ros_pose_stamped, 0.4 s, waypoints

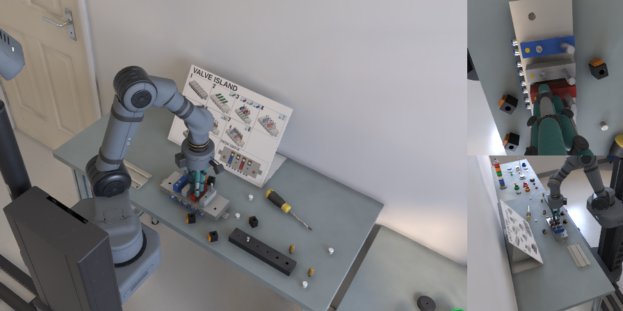R 403 -14 931, 0 0 -100, 81 58 0, 14. Base. Camera -434 -606 2087, 63 35 -69, 55 -83 7
pose: {position: {x: 0.4033, y: -0.0144, z: 0.9315}, orientation: {x: 0.458, y: 0.889, z: -0.001, w: 0.003}}
gripper: {position: 0.0144}
base: {forward: 0.0000, left: 0.0000, turn_left: 0.000}

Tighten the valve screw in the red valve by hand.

pose: {position: {x: 0.4033, y: -0.0148, z: 0.9316}, orientation: {x: 0.498, y: 0.867, z: 0.001, w: 0.003}}
gripper: {position: 0.0004}
base: {forward: 0.0000, left: -0.0001, turn_left: 0.000}
